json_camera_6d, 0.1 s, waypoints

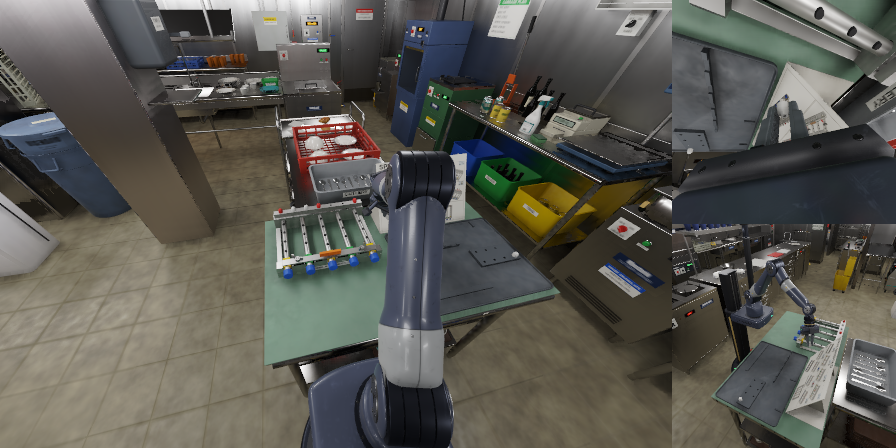R 208 -35 893, 28 43 86, -76 -45 47, 17. Base. Camera 721, 0 -72 -69
{"arm": {"position": [0.208, -0.035, 0.893], "rotation": [-0.584, 0.785, -0.205, -0.763, -0.446, 0.467], "gripper": 0.017}, "base": [0.000, 0.000, 0.000]}

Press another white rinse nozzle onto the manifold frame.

{"arm": {"position": [0.148, -0.054, 0.906], "rotation": [-0.513, 0.823, -0.243, -0.825, -0.395, 0.404], "gripper": 0.000}, "base": [0.000, 0.000, 0.000]}
